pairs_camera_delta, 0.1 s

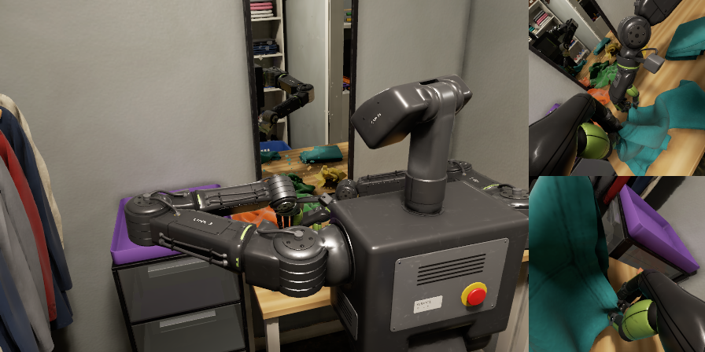R 135 221 1284, -3 91 42, -99 -9 12, 0, tips 16 42 122, 20 57 124, 4 57 124, -12 54 122, -28 56 109. L 88 156 1104, 8 87 49, -20 49 -85, 0, tips 9 -52 120, 19 -57 126, 3 -59 127, -12 -50 122, -27 -51 109. Base. Camera 1580, -6 -92 -40

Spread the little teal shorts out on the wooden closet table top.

R: position x=+18 y=-35 z=-10 rotation rx=+0.6 ry=+5.6 rz=+4.5 thumb thumb_x=+1 thumb_y=+8 thumb_z=-3 index index_x=+0 index_y=-7 index_z=-2 middle middle_x=+0 middle_y=-2 middle_z=-1 ring ring_x=+0 ring_y=-1 ring_z=+0 little little_x=+0 little_y=-1 little_z=+0 | L: position x=-4 y=-14 z=+0 rotation rx=+0.9 ry=+0.0 rz=-0.2 thumb thumb_x=+10 thumb_y=-21 thumb_z=-11 index index_x=+1 index_y=+21 index_z=-9 middle middle_x=+2 middle_y=+13 middle_z=-6 ring ring_x=+0 ring_y=+0 ring_z=+0 little little_x=+0 little_y=+0 little_z=+0 | base forward=+0 left=+0 turn_left=+0.0
